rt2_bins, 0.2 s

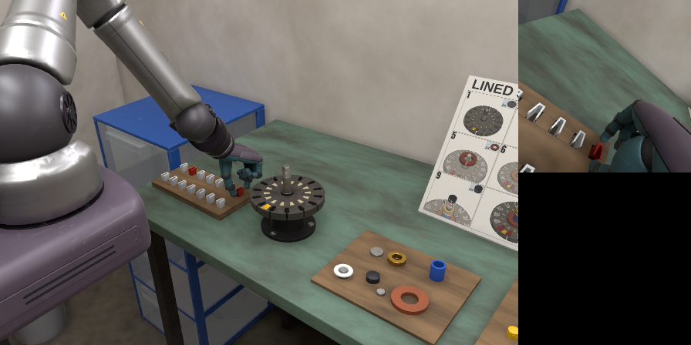R 525 137 36, 0 0 -100, 100 -2 0, 15, tips 15 26 124, 15 68 125, 6 43 75, -10 40 66, -22 39 60. Base. Camera -128 -538 592, 64 60 -48, 66 -75 -6

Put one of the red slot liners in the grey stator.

0 128 128 128 128 128 128 215 128 128 128 128 128 128 128 128 128 128 128 128 128 128 128 128 128 128
